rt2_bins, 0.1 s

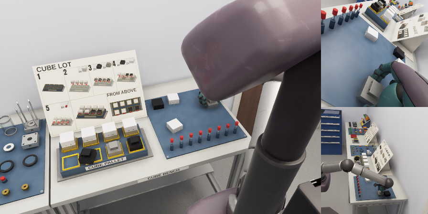R 617 -158 829, 0 0 -100, 0 100 0, 57, tips 15 10 124, 24 83 125, 6 83 125, -10 40 66, -21 39 59. Base. Camera -199 336 1602, 72 -22 -65, -31 -95 -2

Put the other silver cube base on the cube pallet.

0 128 128 128 128 128 128 133 128 127 128 128 131 128 128 131 128 128 128 128 128 128 128 128 128 128
